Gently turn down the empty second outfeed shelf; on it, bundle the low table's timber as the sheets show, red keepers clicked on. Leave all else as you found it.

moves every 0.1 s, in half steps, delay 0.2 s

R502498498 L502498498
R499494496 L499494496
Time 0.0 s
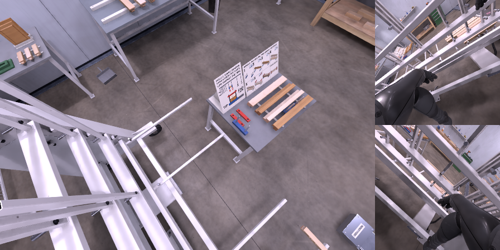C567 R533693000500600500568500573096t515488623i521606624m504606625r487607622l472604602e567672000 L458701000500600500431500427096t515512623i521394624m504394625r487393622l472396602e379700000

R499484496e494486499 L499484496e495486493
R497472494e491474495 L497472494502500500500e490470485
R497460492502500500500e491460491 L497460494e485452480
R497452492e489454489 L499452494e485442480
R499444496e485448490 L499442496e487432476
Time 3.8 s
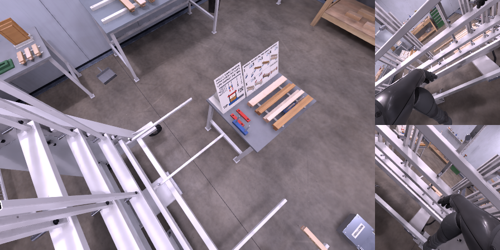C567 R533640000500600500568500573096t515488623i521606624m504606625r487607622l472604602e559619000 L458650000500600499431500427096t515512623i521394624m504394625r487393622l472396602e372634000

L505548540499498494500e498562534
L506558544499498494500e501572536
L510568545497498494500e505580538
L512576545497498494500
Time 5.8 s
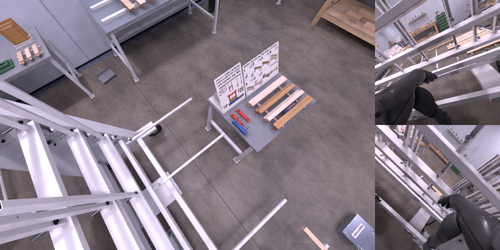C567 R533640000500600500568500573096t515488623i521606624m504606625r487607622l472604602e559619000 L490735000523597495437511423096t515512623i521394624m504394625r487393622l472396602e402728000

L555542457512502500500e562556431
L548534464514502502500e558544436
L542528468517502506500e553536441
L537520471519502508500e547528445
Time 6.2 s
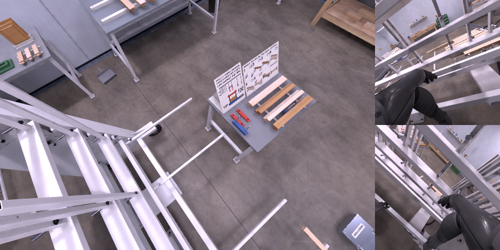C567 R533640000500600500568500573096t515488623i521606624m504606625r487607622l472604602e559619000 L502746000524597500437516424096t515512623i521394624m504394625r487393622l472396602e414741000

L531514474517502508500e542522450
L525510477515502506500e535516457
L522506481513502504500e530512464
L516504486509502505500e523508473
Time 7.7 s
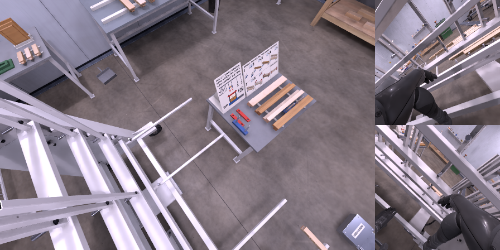C567 R533640000500600500568500573096t515488623i521606624m504606625r487607622l472604602e559619000 L513752000517597518433525430096t515512623i521394624m504394625r487393622l472396602e429749000

hold
hold
B501501501
B503504505
B506508510
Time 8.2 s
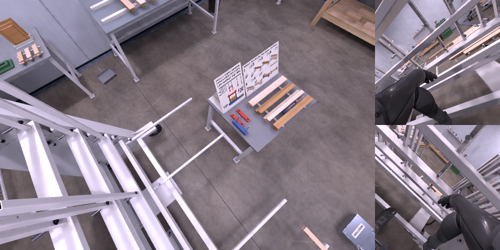C567 R533640000500600500568500573096t515488623i521606624m504606625r487607622l472604602e559619000 L513751000517597518433525430096t515512623i521394624m504394625r487393622l472396602e429749000

R498498502498500500500 B509514517
B512519523
R497500506 B516524529
B519528534
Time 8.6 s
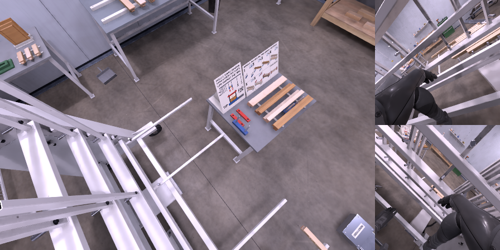C567 R528640000499600500565500576096t515488623i521606624m504606625r487607622l472604602e556619000 L506751000516597519437525427096t515512623i521394624m504394625r487393622l472396602e425749000

B522533539
B524537544
B527541550
B529545555
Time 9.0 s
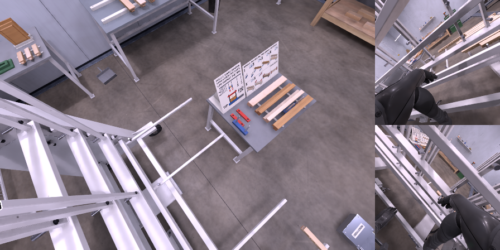C567 R515640000500600500558500582096t515488623i521606624m504606625r487607622l472604602e552619000 L491751000514597520444525421096t515512623i521394624m504394625r487393622l472396602e418749000

B531549558
B533553562
B534556566
B536558569
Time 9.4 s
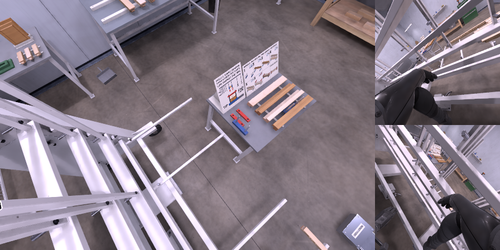C567 R490640000500600500544501590096t515488623i521606624m504606625r487607622l472604602e539619000 L462751000511597522457525413096t515512623i521394624m504394625r487393622l472396602e402749000

B537560571
B538562573
L499498496 B539564576
B539565576
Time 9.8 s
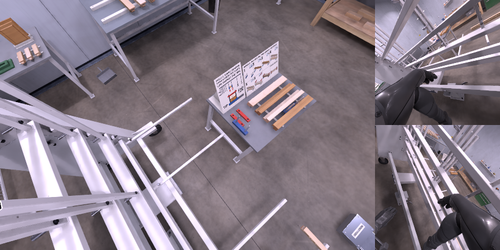C567 R446640000500600499522501598096t515488623i521606624m504606625r487607622l472604602e508619000 L414751000506597524478525406096t515512623i521394624m504394625r487393622l472396602e372749000

B539565576
B541566578
B540565577
B539564576
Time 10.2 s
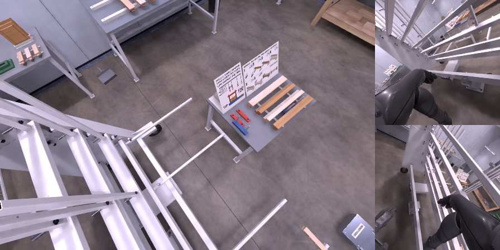C567 R397640000500600499500501600096t515488623i521606624m504606625r487607622l472604602e470619000 L363751000500597525500525403096t515512623i521394624m504394625r487393622l472396602e343749000

B538564575
B538562574
B537560571
B536558569
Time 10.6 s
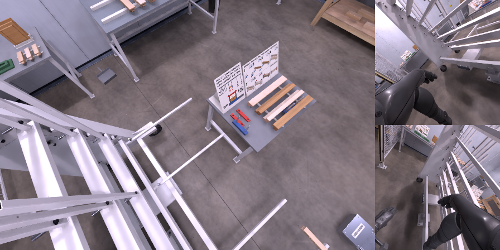C567 R346640000500600499478501597096t515488623i521606624m504606625r487607622l472604602e426619000 L311752000495597524521525405096t515512623i521394624m504394625r487393622l472396602e314749000

B534556566
B532552561
B531548558
B529545554
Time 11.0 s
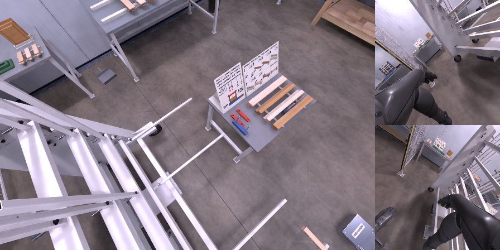C567 R300640000501600499459501591096t515488623i521606624m504606625r487607622l472604602e384619000 L266752000490597523539525411096t515512623i521394624m504394625r487393622l472396602e289749000

B527542551
B524538545
B522533540
B519528534
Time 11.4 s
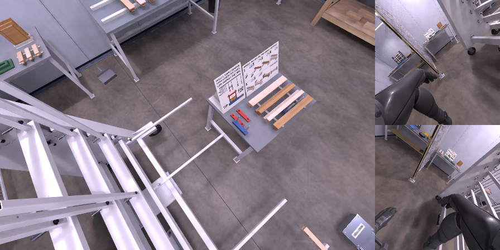C567 R270640000500600500447501585096t515488623i521606624m504606625r487607622l472604602e357619000 L237752000487597521551525417096t515512623i521394624m504394625r487393622l472396602e275749000

B516524530
B513519523
B510514517
B506509511
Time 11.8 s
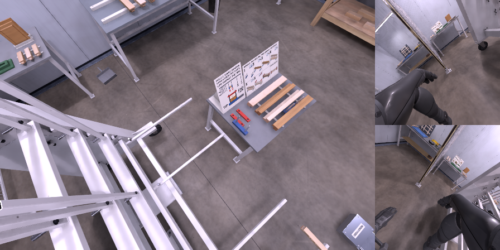C567 R248640000501600500439501579096t515488623i521606624m504606625r487607622l472604602e333619000 L217752000485597520558525423096t515512623i521394624m504394625r487393622l472396602e263749000

B503504506
B503501501
B505499499
B510499499
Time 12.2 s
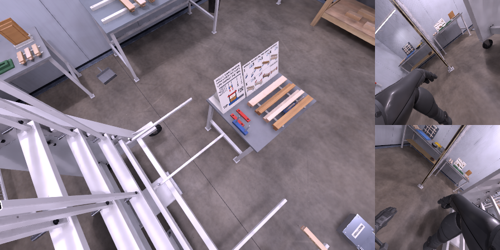C567 R242640000501600500437501578096t515488623i521606624m504606625r487607622l472604602e325619000 L211752000485597520561525424096t515512623i521394624m504394625r487393622l472396602e259749000

B515499500
B521498500
B525498500
B530497500
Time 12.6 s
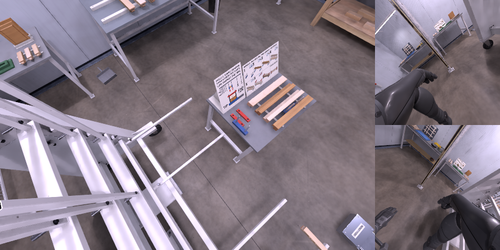C567 R240640000500600500437500578096t515488623i521606624m504606625r487607622l472604602e322619000 L209751000484597520560525424096t515512623i521394624m504394625r487393622l472396602e257749000

B534497500
B538496499
B541496499
B545496499
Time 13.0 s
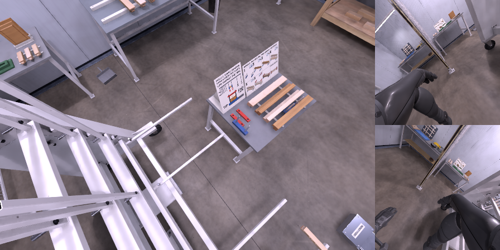C567 R233640000500600500437500578096t515488623i521606624m504606625r487607622l472604602e316619000 L202751000485597520560525424096t515512623i521394624m504394625r487393622l472396602e250749000

B549496500
B553495500
B556495499
B559495499
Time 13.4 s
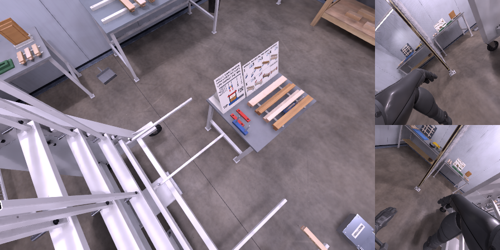C567 R222640000500600500437500578096t515488623i521606624m504606625r487607622l472604602e306619011 L191751000485597520560525424096t515512623i521394624m504394625r487393622l472396602e240749000

B560494499
B563494499
B565494499
B566494499
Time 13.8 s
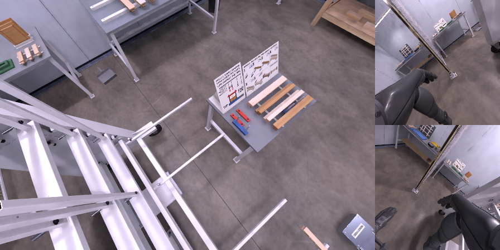C567 R206640024500600500438500578096t515488623i521606624m504606625r487607622l472604602e289619037 L175751007485597520560525424096t515512623i521394624m504394625r487393622l472396602e222749000

B567493500
B568494499
B569494499
B569494499
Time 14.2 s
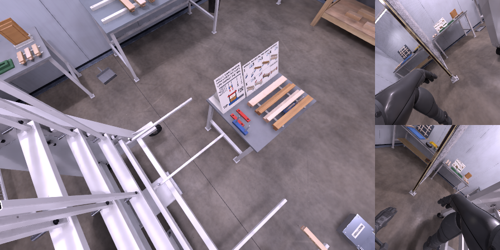C567 R191640047500600500438500578096t515488623i521606624m504606625r487607622l472604602e273619061 L160751031485597520560525424096t515512623i521394624m504394625r487393622l472396602e207749000

B568493500
B569493499
B567494499
B566494499
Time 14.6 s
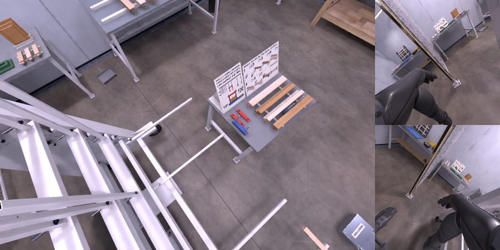C567 R177640069500600500438500578096t515488623i521606624m504606625r487607622l472604602e262619079 L146752053485597520560525424096t515512623i521394624m504394625r487393622l472396602e195749000

B565494499
B564494499
B560495499
B557495500
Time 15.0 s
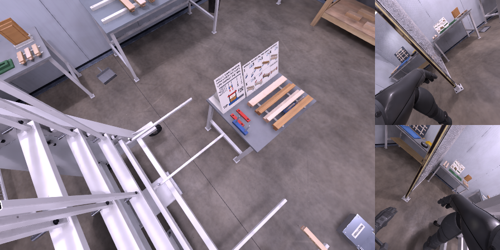C567 R160640096500600500438501579096t515488623i521606624m504606625r487607622l472604602e243619109 L129752080485597520560525424096t515512623i521394624m504394625r487393622l472396602e176749000

B555495500
B551495499
B549495499
B545496499
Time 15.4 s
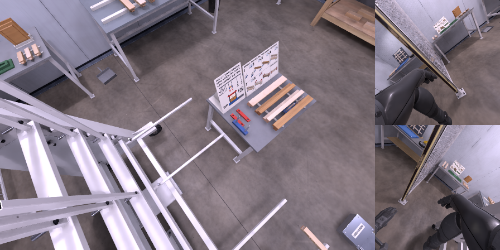C567 R149640113500600500438501579096t515488623i521606624m504606625r487607622l472604602e233619124 L118752097485597520559525423096t515512623i521394624m504394625r487393622l472396602e166749003

B541496500
R504498497 B537496500
B533497500
B529498499
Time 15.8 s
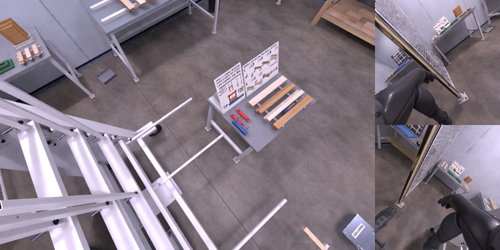C567 R139640129500600500438501579096t515488623i521606624m504606625r487607622l472604602e223619140 L108752113485597520559525423096t515512623i521394624m504394625r487393622l472396602e156749019

B524498499
B520498500
B515499500
B510499500
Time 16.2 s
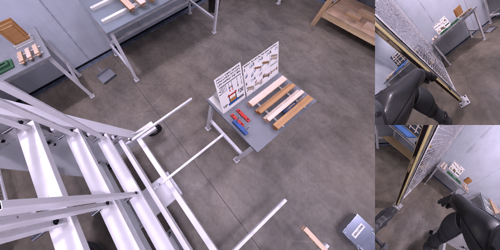C567 R133640140500600500439501579096t515488623i521606624m504606625r487607622l472604602e215619152 L101752124485597520559525423096t515512623i521394624m504394625r487393622l472396602e148749032

B505499500
B503500500
B505500500
B509499500
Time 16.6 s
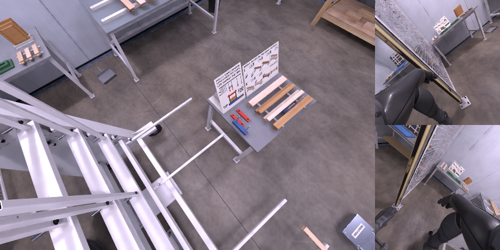C567 R131640142500600500439501579096t515488623i521606624m504606625r487607622l472604602e214619155 L100751126485597520559525423096t515512623i521394624m504394625r487393622l472396602e146749034

B514498500
B519498500
B524498500
B528498499
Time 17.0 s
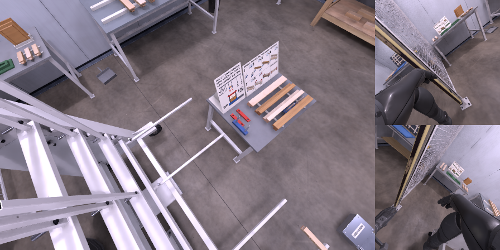C567 R129639145500600500439500579096t515488623i521606624m504606625r487607622l472604602e212619157 L098751129485597520559525423096t515512623i521394624m504394625r487393622l472396602e144749037

B532497499
B537497499
B540497500
B544496500
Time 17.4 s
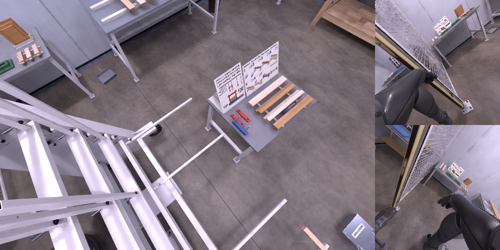C567 R122640157500600500439500579096t515488623i521606624m504606625r487607622l472604602e204619170 L090751142485597520559525423096t515512623i521394624m504394625r487393622l472396602e136749050

B548495500
B551495499
B555495499
B558495499
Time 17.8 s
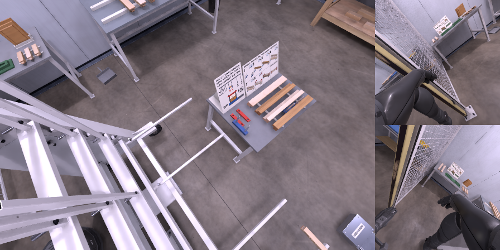C567 R112640172500600500439500579096t515488623i521606624m504606625r487607622l472604602e196619182 L081751156485597520559525423096t515512623i521394624m504394625r487393622l472396602e128749062

B560495499
B561494499
B564494499
B566494499
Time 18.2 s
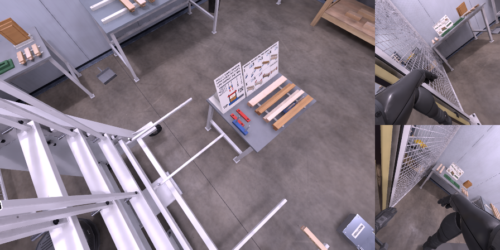C567 R099640193500600500439500579096t515488623i521606624m504606625r487607622l472604602e183619202 L068752177485597520559525423096t515512623i521394624m504394625r487393622l472396602e115749083

B568494499
B568494499
B570494499
B569494499
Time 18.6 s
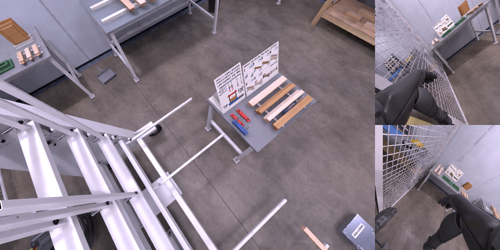C567 R085640217500600500439500579096t515488623i521606624m504606625r487607622l472604602e169619226 L053751201485597520559525423096t515512623i521394624m504394625r487393622l472396602e100749106

B570494500
B568494500
B568494499
B567494499
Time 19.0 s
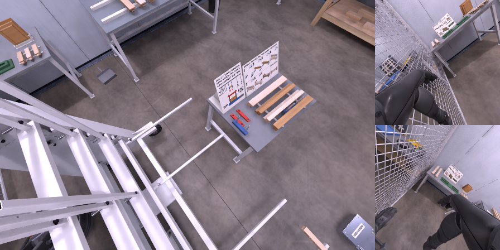C567 R067640245500600500439500579096t515488623i521606624m504606625r487607622l472604602e150619257 L036752229485597520558525423096t515512623i521394624m504394625r487393622l472396602e081749137

B566494499
B565494499
B562494499
B560494499
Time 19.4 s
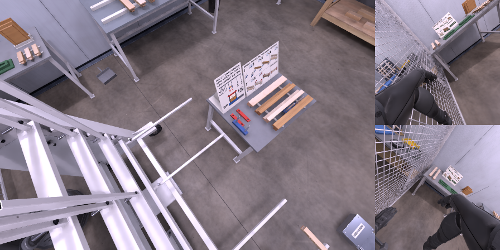C567 R054640266500600500440501580096t515488623i521606624m504606625r487607622l472604602e139619274 L023752250485597520558525423096t515512623i521394624m504394625r487393622l472396602e070749155

B557495499
B555495499
B552495500
B548495500
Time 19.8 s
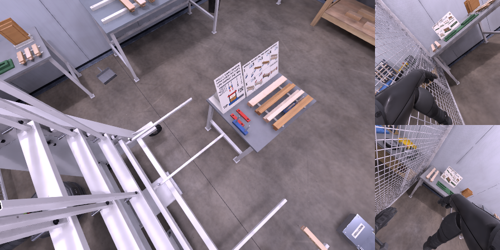C567 R041640287500600500440501580096t515488623i521606624m504606625r487607622l472604602e126619296 L010752272485597520558525422096t515512623i521394624m504394625r487393622l472396602e056749177

B544496499
B540497499
B536497500
B532497500
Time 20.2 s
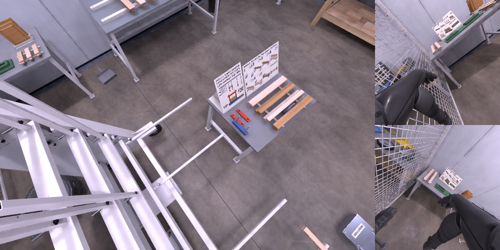C567 R030640306500600499440501580096t515488623i521606624m504606625r487607622l472604602e113619317 L000752291485597520558525422096t515512623i521394624m504394625r487393622l472396602e043749198

B528497500
B523498499
B519499499
B514499500
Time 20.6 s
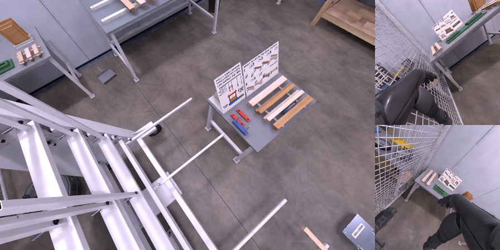C567 R024640316500600500440501580096t515488623i521606624m504606625r487607622l472604602e107619327 L000752301485597520558525422096t515512623i521394624m504394625r487393622l472396602e037749208

B509499500
hold
hold
hold
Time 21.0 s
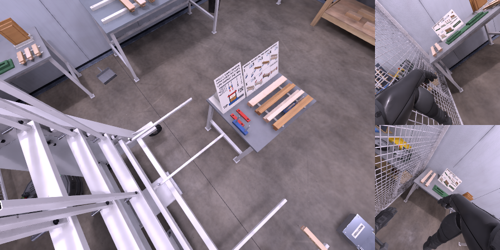C567 R021640320500600500440501580096t515488623i521606624m504606625r487607622l472604602e105619331 L000752305485597520558525422096t515512623i521394624m504394625r487393622l472396602e035749211

hold
hold
hold
B502500498
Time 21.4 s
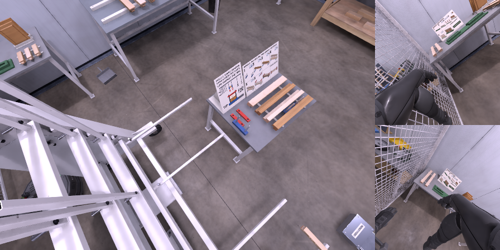C567 R022640319500600500440500580096t515488623i521606624m504606625r487607622l472604602e105619331 L000751304485597520558525422096t515512623i521394624m504394625r487393622l472396602e035749212

B505500494
B510499490
R502498502 B515499485
B520498480
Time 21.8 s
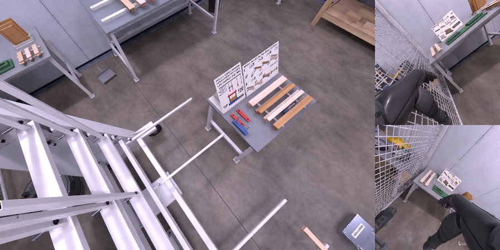C567 R022640321500600500441500581096t515488623i521606624m504606625r487607622l472604602e105619331 L000751306486597520557525422096t515512623i521394624m504394625r487393622l472396602e034749213

B524498474
B528497470
B532497466
B536497462
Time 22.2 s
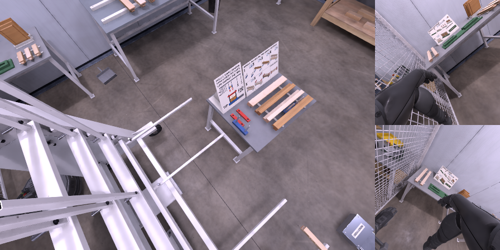C567 R023640333500600500446500584096t515488623i521606624m504606625r487607622l472604602e106619337 L000751321487597521552525418096t515512623i521394624m504394625r487393622l472396602e028749223

B541496457
B544495453
B548495450
B550495447
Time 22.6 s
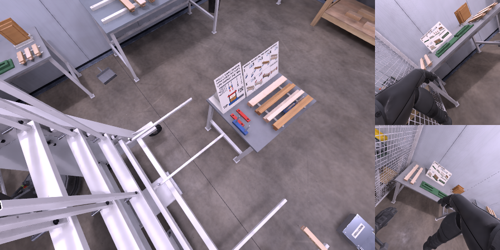C567 R027639358500600500458500591096t515488623i521606624m504606625r487607622l472604602e110619353 L000751350490597523540525412096t515512623i521394624m504394625r487393622l472396602e017749251

B553494444
B557493439
B560493437
B561492435
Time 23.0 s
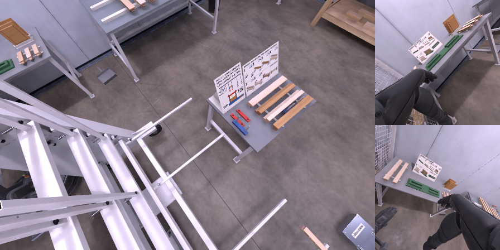C567 R036639388500600500473500596096t515488623i521606624m504606625r487607622l472604602e117619369 L001751386494597524525525407096t515512623i521394624m504394625r487393622l472396602e008749284

B563492433
B565492431
B566492430
L502498498 B567491429
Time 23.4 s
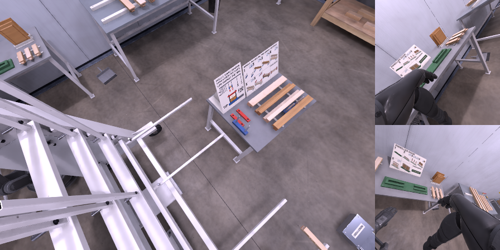C567 R051640418500600500490500600096t515488623i521606624m504606625r487607622l472604602e126619382 L016752421498597525509525404096t515512623i521394624m504394625r487393622l472396602e006749314

B569491427
B569491426
B570491426
B569491427
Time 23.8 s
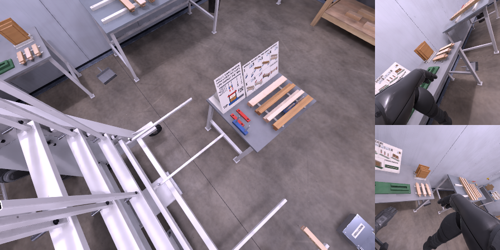C567 R079640453500600500514500599096t515488623i521606624m504606625r487607622l472604602e146619403 L046751465504597525486525404096t515512623i521394624m504394625r487393622l472396602e012749368

R504498497 B568491428
B568491428
B568491428
B565492430
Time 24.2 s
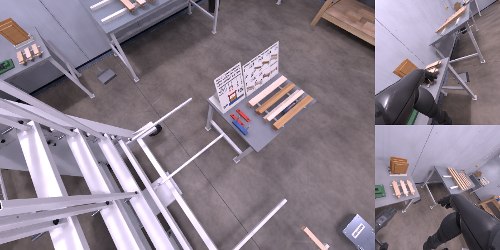C567 R107640476500600499532501595096t515488623i521606624m504606625r487607622l472604602e161619412 L076752493508597523469525408096t515512623i521394624m504394625r487393622l472396602e023749399

B564492432
B563492434
B560492436
B557493438
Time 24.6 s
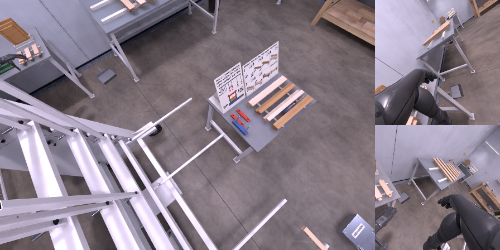C567 R141640494500600499551501586096t515488623i521606624m504606625r487607622l472604602e181619421 L115752517513597521451525417096t515512623i521394624m504394625r487393622l472396602e044749436

B555494442
B552494445
B550495448
B546495452
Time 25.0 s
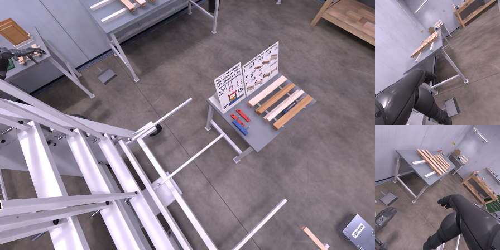C567 R174640504500600500565501576096t515488623i521606624m504606625r487607622l472604602e201619425 L152752531516597519437525427096t515512623i521394624m504394625r487393622l472396602e068749465

B542496455
B538496459
B534497464
B530497468
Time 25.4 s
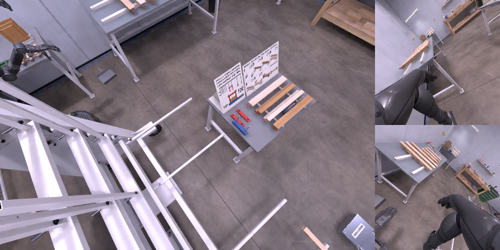C567 R203640508499600499576501565096t515488623i521606624m504606625r487607622l472604602e219619426 L185752538519597516426525437096t515512623i521394624m504394625r487393622l472396602e096749488

B526498473
B522498477
B517498483
B512499487
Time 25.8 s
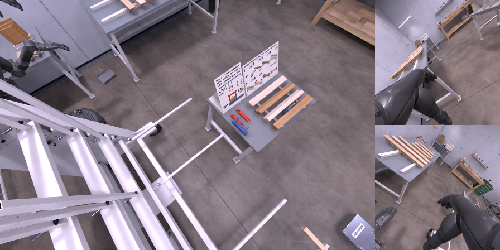C567 R219640508500600500581501559096t515488623i521606624m504606625r487607622l472604602e228619425 L204752540520597514421525444096t515512623i521394624m504394625r487393622l472396602e110749497

B507500492
B503500496
B502500499
B504500500
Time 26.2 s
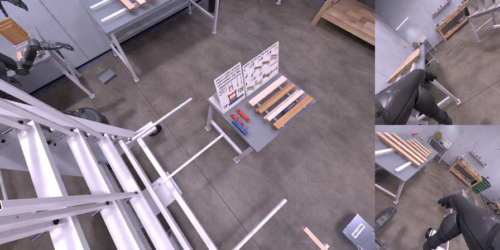C567 R224640507500600500583501556096t515488623i521606624m504606625r487607622l472604602e231619424 L210752540520597514420525446096t515512623i521394624m504394625r487393622l472396602e115749499

B507499500
B510499500
B513499500
B516499499
